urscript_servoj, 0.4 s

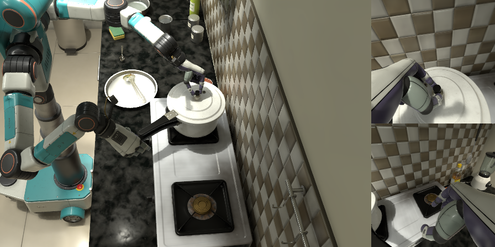R joints -2 66 38 116 62 -86 70, 449 -485 383, 42 39 -82, 65 -76 -3, 26, tips 15 16 122, 15 79 123, 6 36 86, -9 32 78, -18 33 70. L joints 93 -7 -83 52 59 -61 88, 671 -216 337, 7 -50 -86, -98 -21 5, 1, tips 17 -32 121, 17 -63 122, 7 -32 70, -8 -29 64, -17 -31 56. Torso joints 480. Camera 469 -1249 1451, 10 61 -78, 99 -10 5
servoj([-0.0270, 1.1580, 0.6628, 2.0265, 1.0826, -1.4938, 1.2163]) # right
rq_move(184) # right
set_thumb([0.015, 0.016, 0.122]) # right
set_index([0.015, 0.079, 0.123]) # right
set_middle([0.006, 0.036, 0.086]) # right
set_ring([-0.009, 0.032, 0.078]) # right
set_little([-0.018, 0.033, 0.070]) # right
servoj([1.6208, -0.1189, -1.4516, 0.9156, 1.0303, -1.0667, 1.5398]) # left
rq_move(253) # left
set_thumb([0.017, -0.032, 0.121]) # left
set_index([0.017, -0.063, 0.122]) # left
set_middle([0.007, -0.032, 0.070]) # left
set_ring([-0.008, -0.029, 0.064]) # left
set_little([-0.017, -0.031, 0.056]) # left
set_torso([0.480])

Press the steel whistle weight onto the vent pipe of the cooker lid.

rq_move(183) # right
set_thumb([0.015, 0.017, 0.122]) # right
set_little([-0.018, 0.033, 0.071]) # right
servoj([1.6110, -0.1229, -1.4567, 0.9110, 1.0334, -1.0682, 1.5373]) # left
rq_move(194) # left
set_thumb([0.015, -0.020, 0.122]) # left
set_index([0.015, -0.079, 0.123]) # left
set_middle([0.007, -0.035, 0.084]) # left
set_ring([-0.009, -0.030, 0.073]) # left
set_little([-0.017, -0.031, 0.066]) # left
